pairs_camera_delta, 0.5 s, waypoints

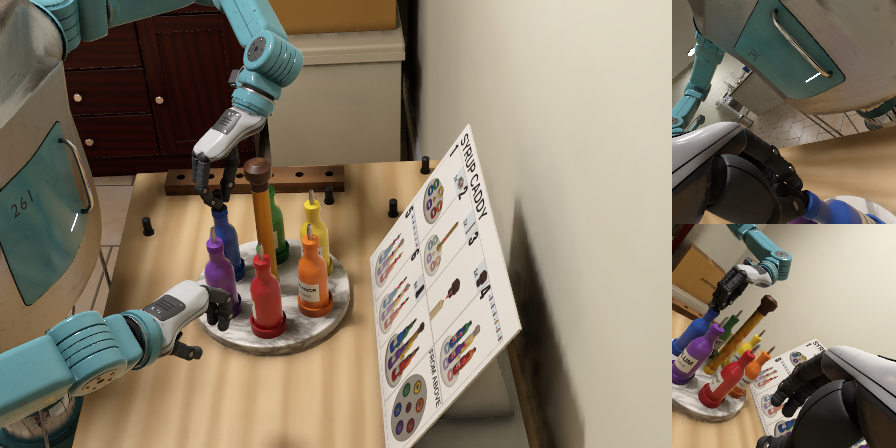R -164 140 1145, 27 48 83, 54 -79 29, 30, tips 15 24 124, 24 69 125, 6 69 125. L -177 -43 1387, -2 88 47, 67 -34 66, 4, tips 15 -38 124, 25 -57 126, 6 -58 125. Base. Camera 1026, -4 -77 -64

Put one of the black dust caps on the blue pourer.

R: position x=+0 y=+0 z=+0 thumb thumb_x=+0 thumb_y=+0 thumb_z=+0 index index_x=+0 index_y=-1 index_z=+0 middle middle_x=+0 middle_y=-1 middle_z=+0 | L: position x=-1 y=+0 z=-1 rotation rx=-0.1 ry=+0.0 rz=+0.0 grip=+7 thumb thumb_x=+0 thumb_y=+4 thumb_z=+0 index index_x=+0 index_y=-5 index_z=+0 middle middle_x=+0 middle_y=-4 middle_z=+0 | base forward=+0 left=+0 turn_left=+0.0
